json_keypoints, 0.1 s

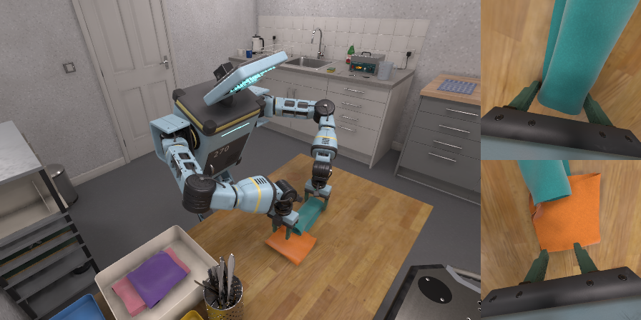R 505 -107 837, -1 0 -100, 100 8 -1, 49. L 483 199 766, -1 0 -100, -99 -17 1, 82. Base. Camera 917 -710 1651, -61 58 -54, 71 70 -4
{"right": {"points": [506.0, -106.9, 957.3, 470.6, -110.0, 837.6, 539.6, -104.6, 837.0]}, "left": {"points": [484.7, 199.0, 885.8, 433.4, 190.3, 766.3, 533.6, 207.4, 765.3]}, "base": [0.0, 0.0, 0.000]}

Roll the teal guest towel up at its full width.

{"right": {"points": [506.1, -106.7, 957.5, 470.7, -109.8, 837.8, 539.7, -104.4, 837.2]}, "left": {"points": [483.8, 199.5, 885.9, 434.3, 190.7, 766.0, 532.6, 207.4, 765.7]}, "base": [-0.1, 0.0, 0.000]}
